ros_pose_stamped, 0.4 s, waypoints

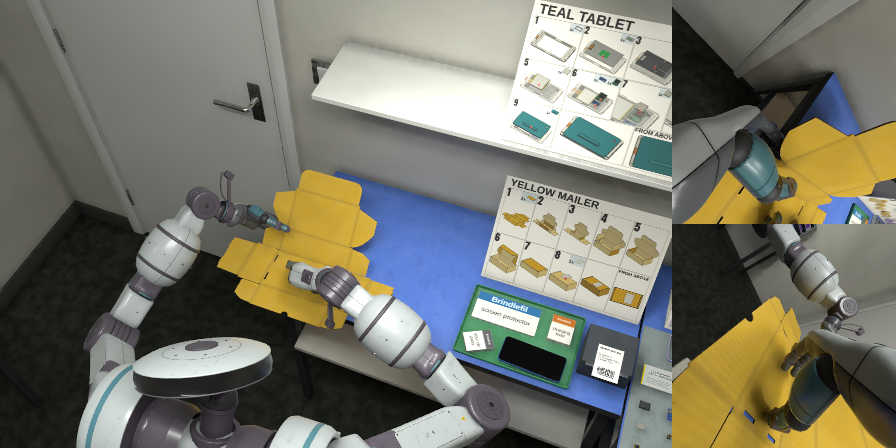R 703 29 825, 59 2 -80, 4 100 5, 70, tips 22 13 154, 30 103 155, 6 103 154. L 821 161 850, -6 -99 -16, -52 -10 85, 45, tips 21 -25 153, 30 -91 154, 5 -90 154. Base. Camera -277 -493 2487, 56 25 -79, 34 -94 -6
right_pose: {position: {x: 0.7035, y: 0.0288, z: 0.8252}, orientation: {x: 0.025, y: 0.949, z: 0.018, w: 0.313}}
right_gripper: {position: 0.0698}
right_thumb: {thumb_x: 0.0222, thumb_y: 0.0130, thumb_z: 0.1535}
right_index: {index_x: 0.0300, index_y: 0.1034, index_z: 0.1546}
right_middle: {middle_x: 0.0058, middle_y: 0.1030, middle_z: 0.1544}
left_pose: {position: {x: 0.8206, y: 0.1613, z: 0.8501}, orientation: {x: 0.726, y: -0.225, z: 0.157, w: 0.630}}
left_gripper: {position: 0.0451}
left_thumb: {thumb_x: 0.0208, thumb_y: -0.0250, thumb_z: 0.1532}
left_index: {index_x: 0.0301, index_y: -0.0905, index_z: 0.1544}
left_middle: {middle_x: 0.0055, middle_y: -0.0905, middle_z: 0.1543}
base: {forward: 0.0000, left: 0.0000, turn_left: 0.000}

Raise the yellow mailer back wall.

right_pose: {position: {x: 0.6933, y: 0.0394, z: 0.8338}, orientation: {x: 0.015, y: 0.928, z: 0.027, w: 0.371}}
right_gripper: {position: 0.0992}
right_thumb: {thumb_x: 0.0238, thumb_y: -0.0032, thumb_z: 0.1536}
right_index: {index_x: 0.0294, index_y: 0.1183, index_z: 0.1547}
right_middle: {middle_x: 0.0057, middle_y: 0.1182, middle_z: 0.1545}
left_pose: {position: {x: 0.8215, y: 0.1613, z: 0.8492}, orientation: {x: 0.726, y: -0.225, z: 0.157, w: 0.630}}
left_gripper: {position: 0.0449}
left_thumb: {thumb_x: 0.0210, thumb_y: -0.0242, thumb_z: 0.1532}
left_index: {index_x: 0.0297, index_y: -0.0899, index_z: 0.1544}
left_middle: {middle_x: 0.0054, middle_y: -0.0905, middle_z: 0.1543}
base: {forward: 0.0001, left: -0.0001, turn_left: 0.000}
